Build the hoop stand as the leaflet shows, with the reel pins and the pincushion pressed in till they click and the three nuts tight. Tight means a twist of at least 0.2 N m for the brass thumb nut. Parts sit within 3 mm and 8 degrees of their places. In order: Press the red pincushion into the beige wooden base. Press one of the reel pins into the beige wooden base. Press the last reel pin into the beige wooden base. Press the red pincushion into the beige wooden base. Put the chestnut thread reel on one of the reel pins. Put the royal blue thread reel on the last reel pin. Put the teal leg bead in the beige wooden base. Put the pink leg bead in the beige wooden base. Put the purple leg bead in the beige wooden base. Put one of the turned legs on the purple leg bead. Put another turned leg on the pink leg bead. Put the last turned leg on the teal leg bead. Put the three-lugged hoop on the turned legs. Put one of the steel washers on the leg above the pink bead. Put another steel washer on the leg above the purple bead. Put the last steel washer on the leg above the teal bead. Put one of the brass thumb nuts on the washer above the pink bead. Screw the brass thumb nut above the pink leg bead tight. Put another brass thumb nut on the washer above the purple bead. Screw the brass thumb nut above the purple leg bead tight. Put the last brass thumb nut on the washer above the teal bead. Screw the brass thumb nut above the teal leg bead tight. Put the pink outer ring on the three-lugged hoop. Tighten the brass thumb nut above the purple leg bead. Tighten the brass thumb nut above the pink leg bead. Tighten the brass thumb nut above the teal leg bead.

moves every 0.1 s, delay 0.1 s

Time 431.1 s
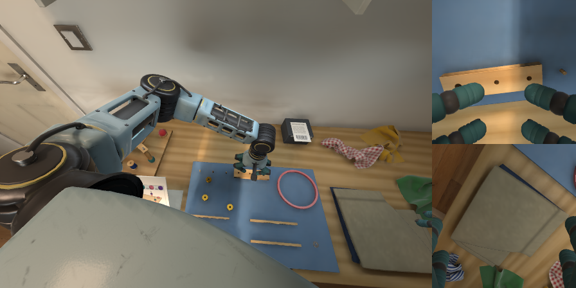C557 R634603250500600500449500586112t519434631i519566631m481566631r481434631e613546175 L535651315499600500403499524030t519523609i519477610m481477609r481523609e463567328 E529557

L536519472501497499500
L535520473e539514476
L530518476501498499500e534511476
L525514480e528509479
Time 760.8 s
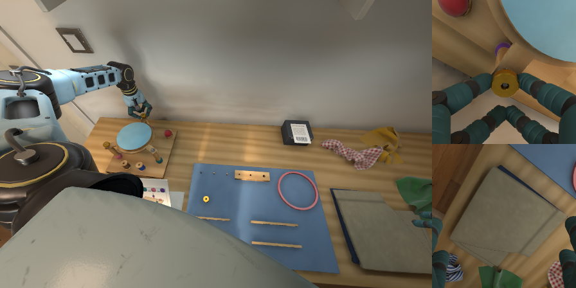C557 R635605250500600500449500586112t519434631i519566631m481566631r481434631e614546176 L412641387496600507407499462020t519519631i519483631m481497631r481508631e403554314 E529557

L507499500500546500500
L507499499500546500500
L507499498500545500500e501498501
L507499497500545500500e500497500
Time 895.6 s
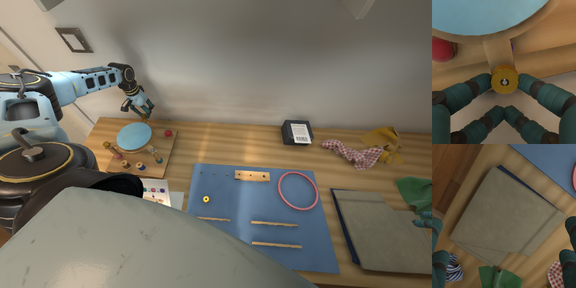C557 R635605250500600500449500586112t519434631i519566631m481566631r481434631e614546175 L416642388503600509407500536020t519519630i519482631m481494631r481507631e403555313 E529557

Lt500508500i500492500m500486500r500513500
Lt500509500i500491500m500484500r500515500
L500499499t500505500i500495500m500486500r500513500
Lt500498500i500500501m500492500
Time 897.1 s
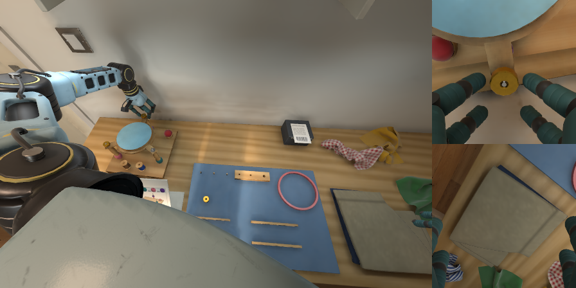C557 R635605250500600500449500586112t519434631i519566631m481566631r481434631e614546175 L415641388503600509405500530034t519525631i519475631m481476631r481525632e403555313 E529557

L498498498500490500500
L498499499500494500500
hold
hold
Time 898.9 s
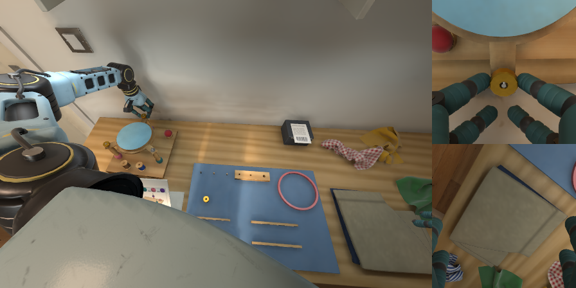C557 R635605250500600500449500586112t519434631i519566631m481566631r481434631e614546175 L415641388501600509401500517023t519519631i519480631m481486631r481511631e402555313 E529557

Lm500504501r500495500
Lm500504501
Lm500505500
Li500502499m500502499
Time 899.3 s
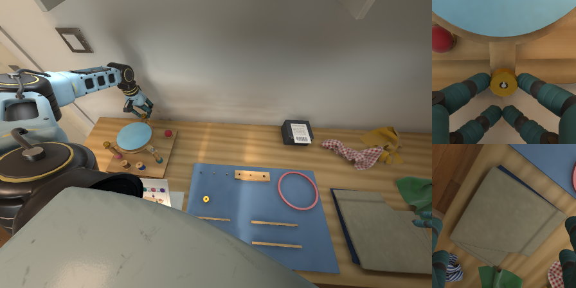C557 R635605250500600500449500586112t519434631i519566631m481566631r481434631e614546175 L415641388501600509401500517023t519519631i519480631m481491631r481506631e402555313 E529557

Lt500495499i500508498m500507497r500493497
Lt500491497i500514496m500512494r500487494
Lt500488496i500519493m500517491r500482490
Lt500481491i500529486m500526483r500473482
L500499498500503500500t500478490i500533482m500530479r500470478
L502499498500516500500t500478489i500533481m500531478r500469477e502497502
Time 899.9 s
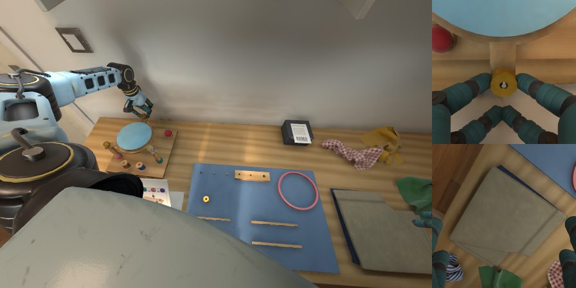C557 R635605250500600500449500586112t519434631i519566631m481566631r481434631e614546175 L415642388501600509401500517019t519517630i519482631m481493630r481504630e402555313 E529557

L505498498500530500500i500534481
L505499497500530500500
L503499497500522500500t499483493i500527487m500524485r500476484
L501499498500512500500t499494498i500509497m500509496r500491496
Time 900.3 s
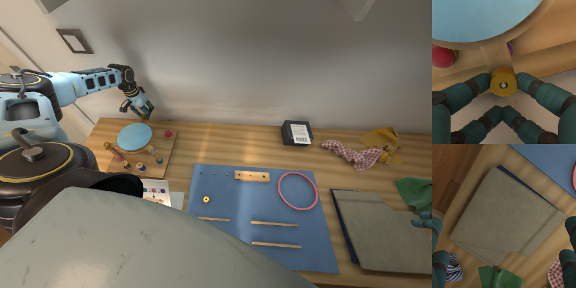C557 R635606250500600500449500586112t519434631i519566631m481566631r481434631e614546175 L416643387504600508411500545019t520517630i519482631m481494630r481503630e403555313 E529557

L501499498500507500500t500501500i500499500m500499500r500501500
Lt500503500i500497500m500497500r500503500
Lt500505500i500496500m500495500r500505500
L500499500t499510500i500491499m500485500r500518500
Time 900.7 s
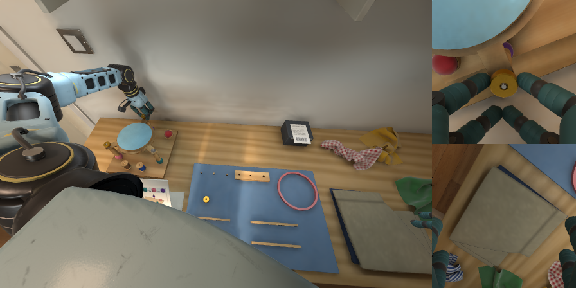C557 R635606250500600500449500586112t519434631i519566631m481566631r481434631e614546176 L417642387505600508415500552025t520520630i519479631m481491631r481506631e403555314 E529557

Lt499510500i500494499m500485500r500518500
Lt499503500i500499500
Lt500497500
L500497499
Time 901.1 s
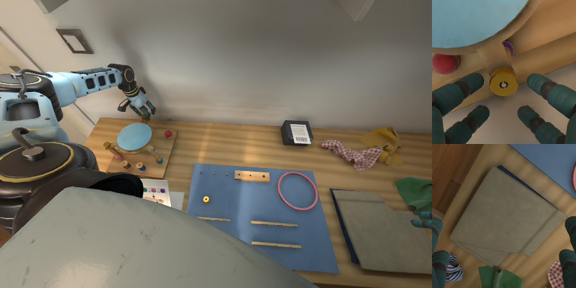C557 R635606250500600500449500586112t519434631i519566631m481566631r481434631e614546175 L416642387505600508415500553038t519528630i519474631m481477631r481523631e403555314 E529557

L500495499
L500490498
L501486496t500501500i500499500m500499500r500501500
L504483492
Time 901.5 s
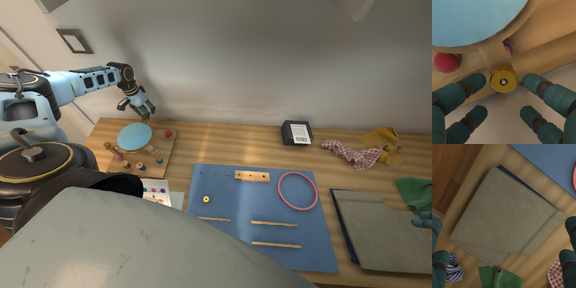C557 R635606250500600500449500586112t519434631i519566631m481566631r481434631e614546175 L417640387505600508415500553034t519525630i519475631m481475631r481525631e402555313 E529557

L508483487i500498500m500498500r500502500
L514483478i500499500
L519484471500500500500t500502500i500498500m500498500r500502500
L525486464
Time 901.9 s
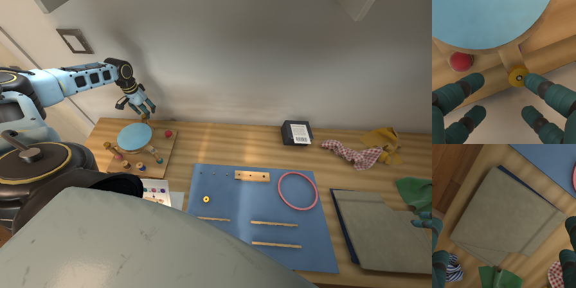C557 R635606250500600500449500586112t519434631i519566631m481566631r481434631e614546175 L420634382504600508415499552036t519526630i519474631m481474631r481526631e398552309 E529557

L529489460500499500500
L534493457499498500500r500501500
L537496456499498499500
L540499455499497499500
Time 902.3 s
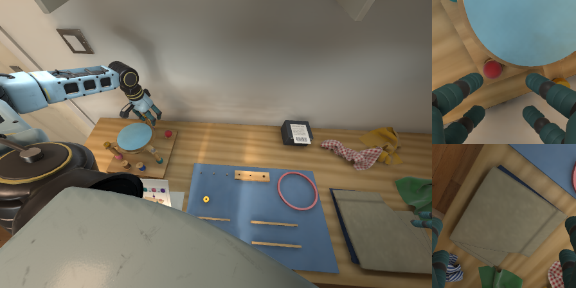C557 R635606250500600500449500586112t519434631i519566631m481566631r481434631e614546176 L431631368504600509414498551039t519528630i519472631m481473631r481527631e392548302 E529557

L542501455499496499500
L542502456499496499500
L541503456499496499500
L541502457499496500500
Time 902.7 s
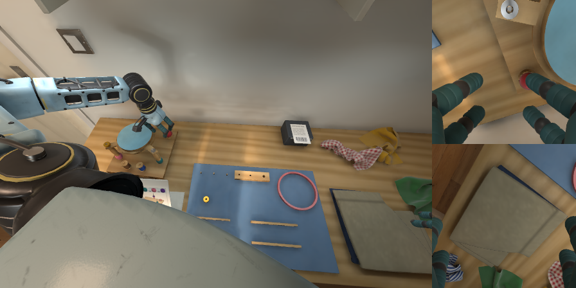C557 R635606250500600500449500586112t519434631i519566631m481566631r481434631e614546176 L445631352503599509412499547039t519528630i519472631m481473631r481528631e391547300 E529557

L542502458499497500500
L544505458499497499500
L545509458
L544513458
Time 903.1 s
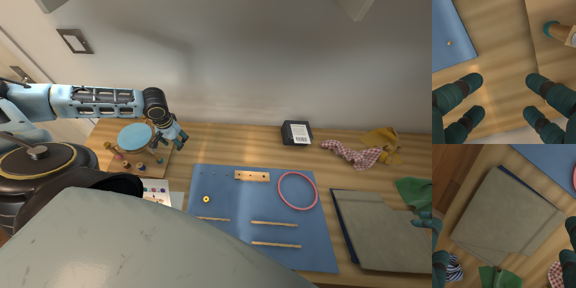C557 R635606250500600500449500586112t519434631i519566631m481566631r481434631e614546176 L461632337503600509410499543039t519528630i519472631m481473631r481528631e393549303 E529557

L543515458e525519528
L541517459e530520529
L539517461
L535518461
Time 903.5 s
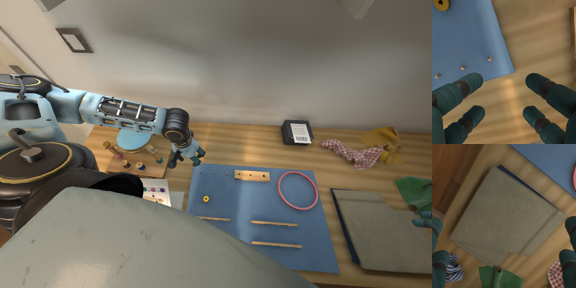C557 R635605250500600500449500586112t519434631i519566631m481566631r481434631e614546176 L476637322503600509410499543039t519528630i519472631m481473631r481528631e402555313 E529557

L530519462
L523521462
L517522463
L512520467
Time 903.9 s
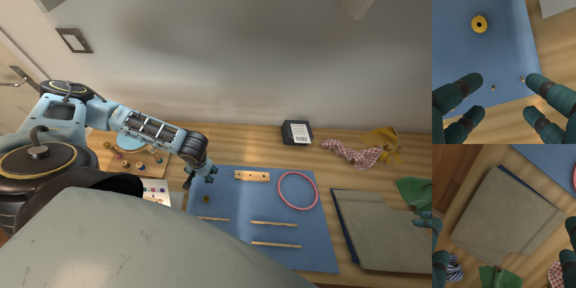C557 R635605250500600500449500586112t519434631i519566631m481566631r481434631e614546176 L487645309503600509410499543039t519528630i519472631m481473631r481528631e413564320 E529557

L508517474
L505513481
L502510487
L500506492
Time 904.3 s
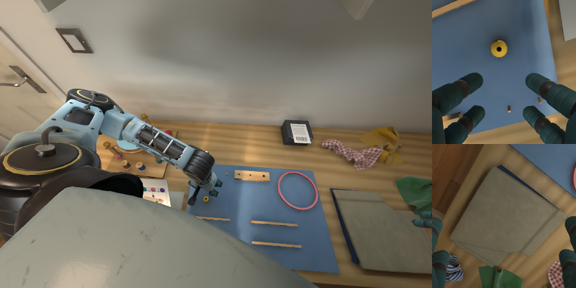C557 R635605250500600500449500586112t519434631i519566631m481566631r481434631e614546176 L490651300503600509410499543039t519528630i519472631m481473631r481528631e420572321 E529557

hold
L499500499
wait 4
L499500500
L498500501
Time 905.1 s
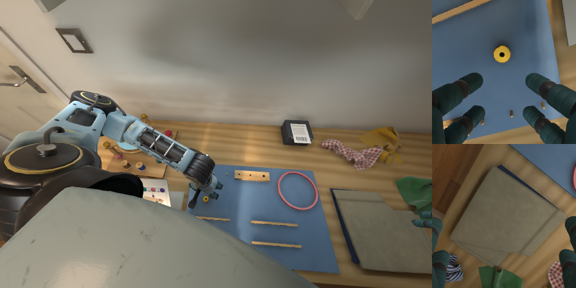C557 R635605250500600500449500586112t519434631i519566631m481566631r481434631e614546176 L490652299504600509410500543039t519528630i519472631m481473631r481528631e421573321 E529557

hold
L499500500
hold
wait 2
Le507491508
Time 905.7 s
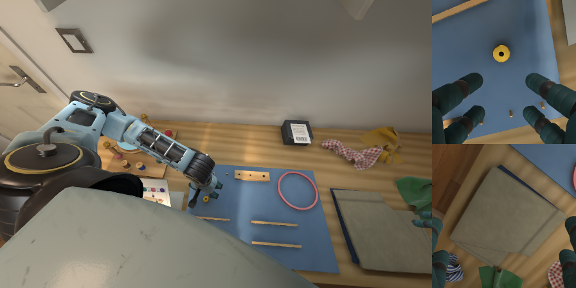C557 R635605250500600500449500586112t519434631i519566631m481566631r481434631e614546176 L490652299504600509410500543039t519528630i519472631m481473631r481528631e421573321 E529557

Le514482514
Le519476518
Le522474517
Le524472517
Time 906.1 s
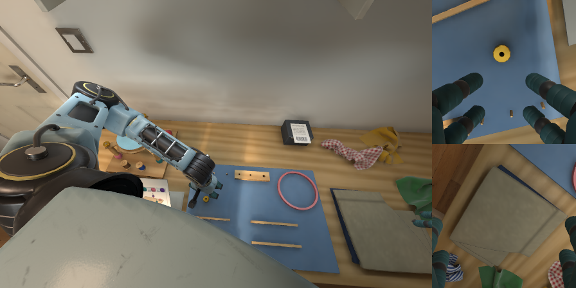C557 R635605250500600500449500586112t519434631i519566631m481566631r481434631e614546176 L490652299504600509410500543039t519528630i519472631m481473631r481528631e425568325 E529557

L499499499e527471515
Le525474512
L498499500
L498500500
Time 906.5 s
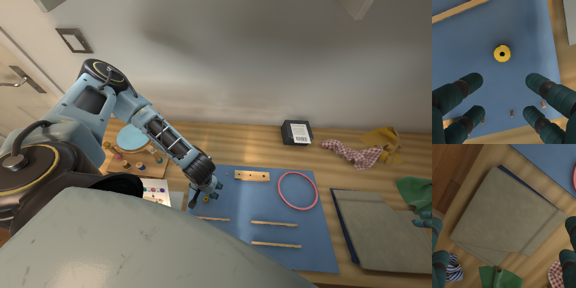C557 R635605250500600500449500586112t519434631i519566631m481566631r481434631e614546176 L490652299504600509410500543039t519528630i519472631m481473631r481528631e433559330 E529557

hold
hold
L500503498
L501508497i500501500r500499500e502509499
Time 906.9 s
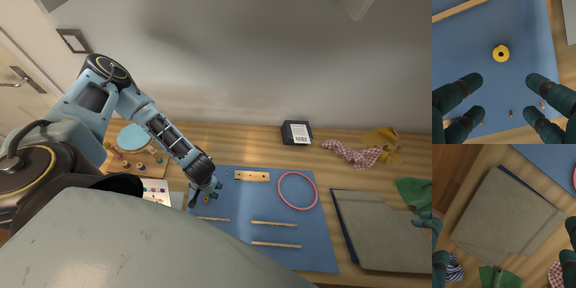C557 R635606250500600500449500586112t519434631i519566631m481566631r481434631e614546176 L490653299504600509410500543039t519528630i519472631m481473631r481528631e435557331 E529557

L501514497500499500500t500497500i500507499m500506499r500494499e500517497
L500520497t500498500i500502500m500501500r500498500e498523495
L500523498t500496500i500507499m500507499r500493499e497525493
L500525498t500500501i500498501m500499501r500501501e497525492
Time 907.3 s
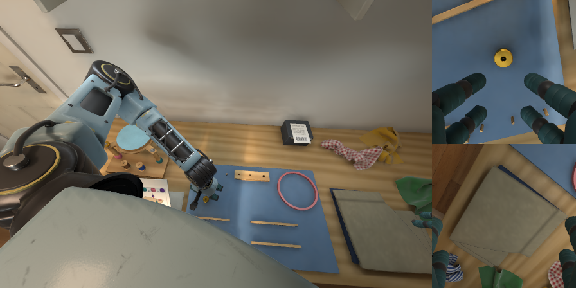C557 R635605250500600500449500586112t519434631i519566631m481566631r481434631e614546176 L490656298503600508409499542034t519526630i519476631m481475630r481525631e435562330 E529557

L499524498e499520493
L499523498i500497500
L498519499
L498515498r500501500
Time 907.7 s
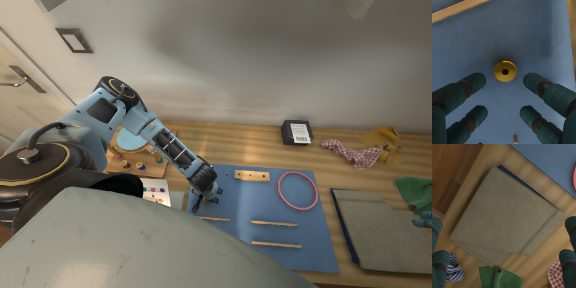C557 R635605250500600500449500586112t519434631i519566631m481566631r481434631e614546176 L491665298503600509409499542035t519526631i519475631m481475631r481525631e435570328 E529557

L499510499
L499506499
L499503499
hold
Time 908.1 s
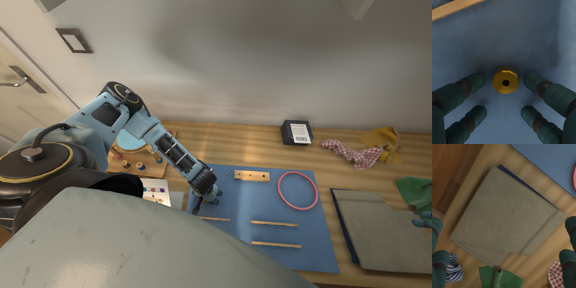C557 R635605250500600500449500586112t519434631i519566631m481566631r481434631e614546176 L491670297503600509409499542035t519526631i519475631m481475631r481526631e436572327 E529557

hold
Lt500498499m500502499r500498499
L499501500t500495499i500506499m500507498r500493498
Lt500494499i500508499m500509498r500491498
Lt500495499i500508498m500508498r500492498
